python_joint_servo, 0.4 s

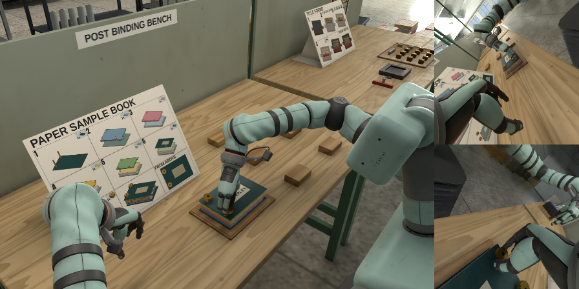R joints 106 46 -74 90 140 -74 -24, 522 17 63, 0 -1 -100, -28 96 -1, 13, tips 12 20 105, 13 56 106, 5 36 62. L joints 78 81 -38 91 147 -96 -15, 564 286 129, 0 0 -100, -26 97 -1, 29, tips 12 -11 105, 13 -67 105, 5 -37 62. Torso joints 104. Base. Camera 98 558 711, 54 -63 -55, -75 -66 1
right.servo_j([1.858, 0.809, -1.292, 1.577, 2.450, -1.287, -0.427])
right.gripper.move(0.013)
right.move_thumb(0.012, 0.020, 0.105)
right.move_index(0.013, 0.056, 0.106)
right.move_middle(0.005, 0.036, 0.062)
left.servo_j([1.366, 1.419, -0.660, 1.586, 2.572, -1.677, -0.270])
left.gripper.move(0.029)
left.move_thumb(0.012, -0.011, 0.105)
left.move_index(0.013, -0.067, 0.105)
left.move_middle(0.005, -0.037, 0.062)
torso.move(0.104)
base.move(0.000, 0.000, 0.000)

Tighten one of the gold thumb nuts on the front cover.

right.servo_j([2.135, 0.931, -1.636, 1.942, 1.681, -0.852, 0.840])
right.gripper.move(0.000)
right.move_thumb(0.013, 0.034, 0.102)
right.move_index(0.014, 0.046, 0.102)
right.move_middle(0.005, 0.036, 0.059)
left.servo_j([1.368, 1.420, -0.660, 1.585, 2.574, -1.679, -0.269])
left.move_middle(0.005, -0.037, 0.061)
